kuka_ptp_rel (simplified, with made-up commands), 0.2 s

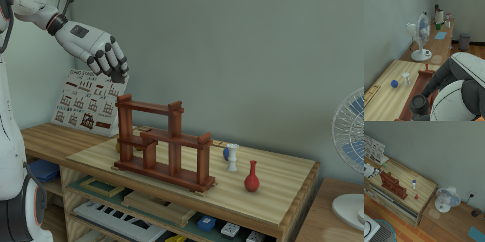R joints -44 -6 99 -88 114 110, 527 153 347, 61 -1 -79, -1 -100 1, 21, tips 21 36 177, 21 94 178, 10 64 89, -14 61 79, -31 60 72. Torso joints 405. Base. Camera -209 -544 475, 82 51 -28, 53 -85 0

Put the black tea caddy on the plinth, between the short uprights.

PTP_REL {A1 -0.06, A2 0.00, A3 0.00, A4 -0.05, A5 0.06, A6 0.00}
GRIP(6.0)
SET_base({forward -35.2, left -25.1, turn_left 0.00})
